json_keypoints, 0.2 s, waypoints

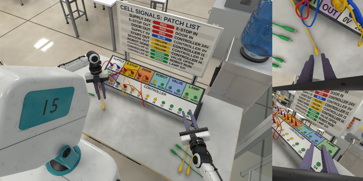R 571 -282 172, 85 49 -17, 52 -80 29, 23. L 500 218 82, -27 -25 -93, 56 -82 6, 23. Base. Camera 15 -272 981, 55 29 -79, 47 -88 0
{"right": {"points": [468.6, -341.5, 192.5, 559.6, -264.9, 165.7, 582.2, -299.6, 178.0]}, "left": {"points": [532.5, 248.3, 193.1, 512.3, 200.2, 82.9, 488.0, 235.7, 80.3]}, "base": [0.0, 0.0, 0.000]}

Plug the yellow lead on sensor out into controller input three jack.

{"right": {"points": [468.7, -341.6, 192.8, 559.6, -264.9, 166.0, 582.3, -299.6, 178.3]}, "left": {"points": [539.6, 249.7, 166.6, 508.9, 196.5, 61.2, 482.0, 230.2, 60.9]}}
